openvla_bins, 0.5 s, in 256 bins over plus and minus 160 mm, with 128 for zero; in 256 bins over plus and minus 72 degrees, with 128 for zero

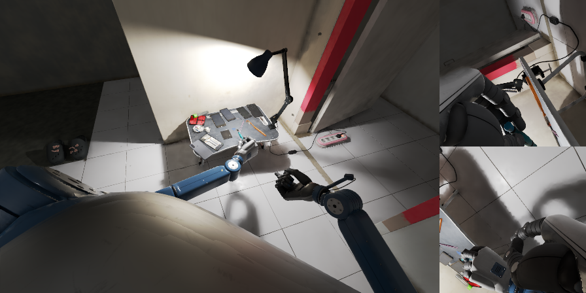R 264 87 785, -56 -65 51, -2 63 78, 0, tips 46 111 135, 41 156 173, 7 57 91, -14 54 83, -31 53 78. L 141 -36 1077, -17 -60 78, -98 17 -8, 2, tips 21 -57 176, 34 -79 178, 9 -81 178, -14 -61 79, -32 -60 72. Camera 1115, 0 -65 -76

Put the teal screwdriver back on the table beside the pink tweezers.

128 128 128 128 128 128 0 128 128 128 128 128 128 128 128 128 128 128 128 128 128 128 132 156 159 141 125 134 0 128 128 128 128 128 128 128 128 128 128 128 128 128 128 128
